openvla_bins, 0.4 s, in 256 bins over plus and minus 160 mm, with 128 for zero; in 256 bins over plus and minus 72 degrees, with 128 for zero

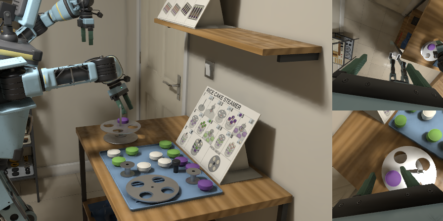R -187 -6 1889, 43 89 13, -32 29 -90, 68. L -417 -368 2079, -2 95 32, 48 29 -83, 110. Base. Camera 725, 2 -95 -32

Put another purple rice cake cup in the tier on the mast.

183 127 89 130 128 134 159 128 128 128 128 128 128 255 128 128 128
